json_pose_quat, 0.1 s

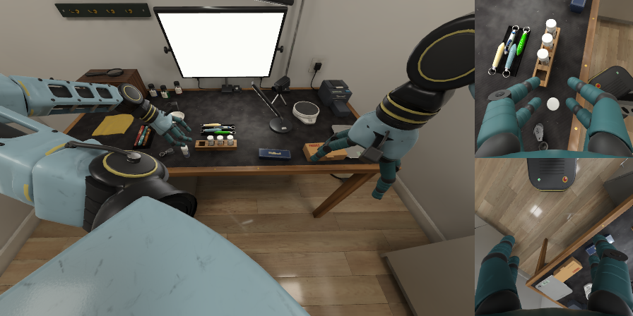R 411 16 276, 0 0 -100, 0 100 0, 112, tips 19 -66 131, 19 66 131, -19 66 131, -19 -66 131. L 291 518 117, 48 -30 -83, -54 -84 -1, 39, tips 19 28 131, 19 -28 131, -19 -28 131, -19 28 131. Camera 106 54 558, 45 43 -79, 69 -72 0
{"right": {"position": [0.411, 0.016, 0.276], "rotation": [0.001, 0.000, -1.000, 0.001], "gripper": 0.112, "thumb": [0.019, -0.066, 0.131], "index": [0.019, 0.066, 0.131], "middle": [-0.019, 0.066, 0.131], "ring": [-0.019, -0.066, 0.131]}, "left": {"position": [0.291, 0.518, 0.117], "rotation": [0.079, 0.917, -0.270, 0.284], "gripper": 0.039, "thumb": [0.019, 0.028, 0.131], "index": [0.019, -0.028, 0.131], "middle": [-0.019, -0.028, 0.131], "ring": [-0.019, 0.028, 0.131]}}

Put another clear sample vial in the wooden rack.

{"right": {"rotation": [0.000, 0.000, -1.000, 0.001]}, "left": {"position": [0.284, 0.522, 0.106], "rotation": [0.081, 0.917, -0.270, 0.281]}}
